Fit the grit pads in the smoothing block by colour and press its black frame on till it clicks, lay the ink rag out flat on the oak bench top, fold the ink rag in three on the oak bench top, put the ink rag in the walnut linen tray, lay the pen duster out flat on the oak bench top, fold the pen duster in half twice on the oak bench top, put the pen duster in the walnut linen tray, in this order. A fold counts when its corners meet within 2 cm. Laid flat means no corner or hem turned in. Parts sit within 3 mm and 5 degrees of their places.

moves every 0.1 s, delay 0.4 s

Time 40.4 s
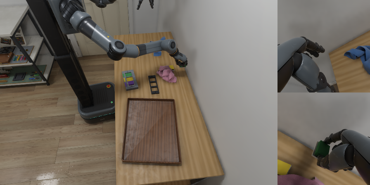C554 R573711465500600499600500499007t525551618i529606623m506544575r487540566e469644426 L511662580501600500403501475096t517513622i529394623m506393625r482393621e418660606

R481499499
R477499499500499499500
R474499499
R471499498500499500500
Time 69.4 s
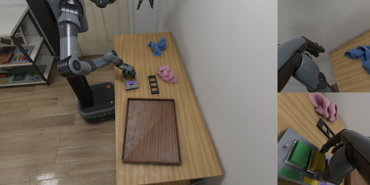C554 R482727449507596473600493501023t515519624i526571625m506545563r486542557e413642391 L511662580501600500403501475096t517513622i529394623m506393625r482393621e418660607

hold
R500502500
hold
R500502499
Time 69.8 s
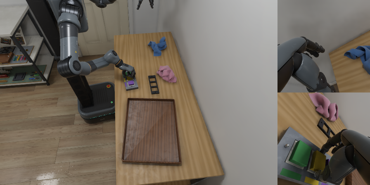C554 R482728449507596473600493501023t515519624i526571625m506545563r486542557e413642391 L511662580501600500403501475096t517513622i529394623m506393625r482393621e418660607

hold
hold
Rt502510499i499491498
Rt500499500i500499500
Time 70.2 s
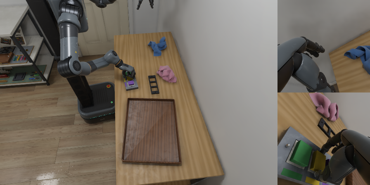C554 R482729449507596473600493501023t514519623i526571625m506545563r486542557e413643392 L511662580501600500403501475096t517513622i529394623m506393625r482393621e418660607

Ri500501500
Rt500498500i500501500
Rt500498500i500502500
Rt500497500i500502500
Rt502491500i501509500m500499504r500499504
Rt503486500i501511500m500498507r500498506
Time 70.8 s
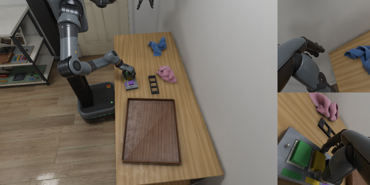C554 R482729449507596473600493501025t514518623i526573625m506545563r486542557e413643392 L511662580501600500403501475096t517513622i529394623m506393625r482393621e418660607

Rt504485500m500498508r500498507
Rt504487500m500500506r500499505
Rm500501505r500500504
Rt503494500
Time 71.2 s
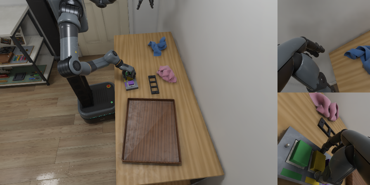C554 R482729449507596473600493501028t514516623i526576625m506545564r487542557e413643392 L511662580501600500403501475096t517513622i529394623m506393625r482393621e418660607

hold
Rt503498500m500500501r500500501
hold
Rt503499500
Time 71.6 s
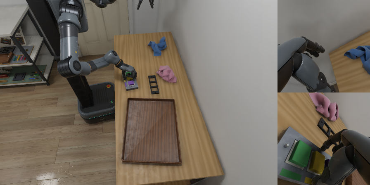C554 R482728449507596473600493501044t516504623i527585625m506543573r487540565e414643392 L511662580501600500403501475096t517513622i529394623m506393625r482393621e418660607

Rt503500500
R499500501t503501500
R499497501
R499491501t502502500e503494498
R500485502t499503500
R501483502t498503500
R501483501t498502500
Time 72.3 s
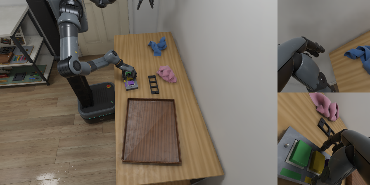C554 R482728449506596473600494501044t518504623i527585625m506544575r487540567e414642391 L511662580501600500403501475096t517513622i529394623m506393625r482393621e418660607

R506484499501500501500
R515486496503499502500
R524488493504498503500
R531489492506497503500
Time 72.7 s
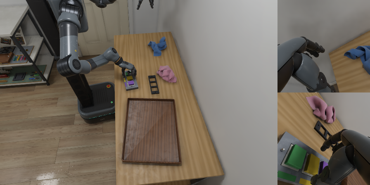C554 R482722449507596473600493501042t518506623i527585625m506544575r487540567e414639390 L511662580501600500403501475096t517513622i529394623m506393625r482393621e418660607

R535491491507497503500e517479497
R536492490507497503500
R535494490506498502500
R532497491506498501500
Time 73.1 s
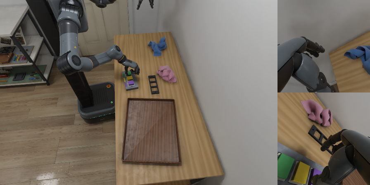C554 R489716448504597478600497503041t517507623i527585625m506544575r487540567e418633388 L511662580501600500403501475096t517513622i529394623m506393625r482393621e418660607

R530500492505498500500
R529502493505498500500
R527504494505498500500
R526505495504499500500
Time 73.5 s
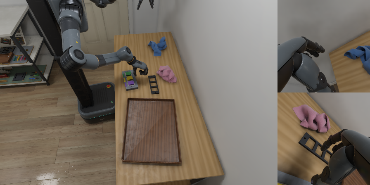C554 R505714444501599487600500507041t517507623i527585625m506544575r487540567e424626388 L511662580501600500403501475096t517513622i529394623m506393625r482393621e418660607

R522505495503499500500
R518504496503499500500
R514504497
R510503498502500499500
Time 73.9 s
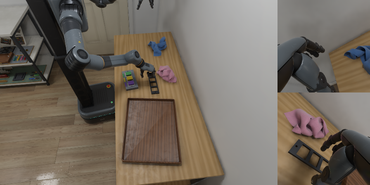C554 R517715442500600495600501510041t517507623i527585625m506544575r487540567e429627389 L511662580501600500403501475096t517513622i529394623m506393625r482393621e418660607

R506502499
hold
R501500500
hold
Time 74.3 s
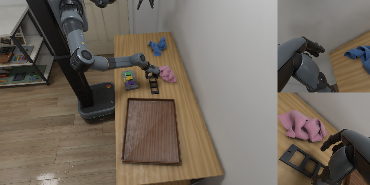C554 R524717441500600499599500511041t517507623i527585625m506544575r487540567e433631391 L511662580501600500403501475096t517513622i529394623m506393625r482393621e418660607

hold
Ri500501500m500500501
Rt500496501i501506501m500501512
Rt500489500i501511500m500510531
Rt500483499i502517499m500538545
Rt500485498i501515498m500560536
Rm500544518
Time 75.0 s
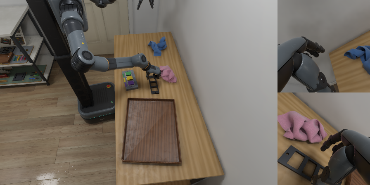C554 R526718440500600499599500511041t517507623i527585625m506544575r487540567e433632392 L511662580501600500403501475096t517513622i529394623m506393625r482393621e418660607

Rm500526501
Rm500511499
hold
R500502500t500505502i499490502m500493500
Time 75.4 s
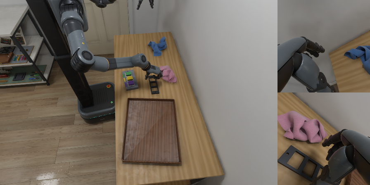C554 R526718440500600499599500511083t517491623i529603624m506578623r487540567e433632392 L511662580501600500403501475096t517513622i529394623m506393625r482393621e418660607

R500504500t500510502i499485502m500489500
R501508500t500511502i499488501m500489500
R501511500500499500500t500511501i500497500m500496500
R501513500t500504501i500503500m500501500
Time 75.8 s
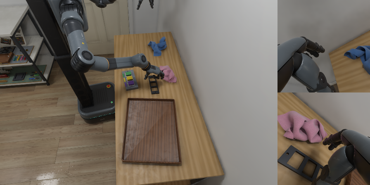C554 R526718440500600499599500511096t517487622i529606623m506606625r487540567e433632392 L511662580501600500403501475096t517513622i529394623m506393625r482393621e418660607

R501514500t500501500i500498500m500497499r500500499
R502515500t500494498i500500499m500498499r500499500
R501515500t500499499i500498500m500497500r500500501
R501513500t500500499r500500501
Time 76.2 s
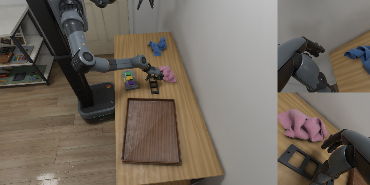C554 R526721440500600499599500511078t517499625i528592625m506594625r487540567e433634392 L511662580501600500403501475096t517513622i529394623m506393625r482393621e418660607

R501510500t500503500i500499500
R500506500i500501500
Rt500511501i500495500m500494500r500500498
Rt500500499i500499500m500500499r500500499
